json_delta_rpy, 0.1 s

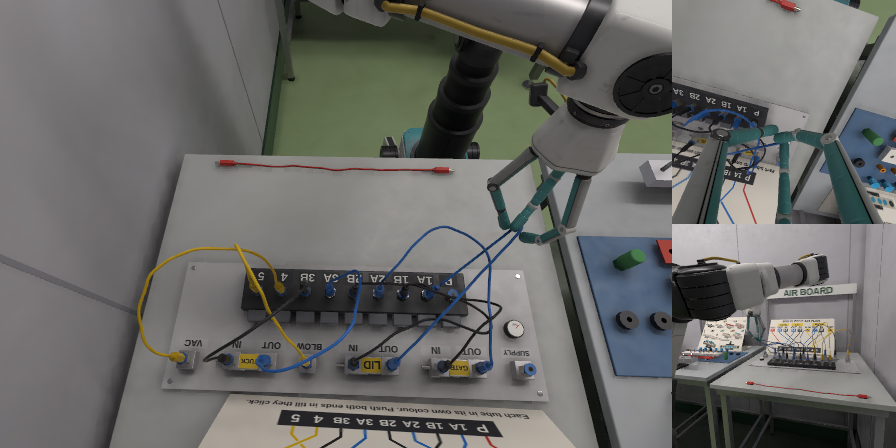R 543 -109 167, 18 0 -98, 30 95 6, 15, tips 0 -16 200, -7 -7 192, -14 8 200. Base. Camera 762 -381 654, -43 0 -90, 3 100 -1

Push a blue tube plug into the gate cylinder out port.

{"arm": {"position": {"x": -9.7, "y": -2.3, "z": -1.8}, "rotation": {"roll": 2.1, "pitch": 1.1, "yaw": -1.2}, "grip": 0.17, "index": {"index_x": 3.6, "index_y": 2.4, "index_z": 1.0}}}
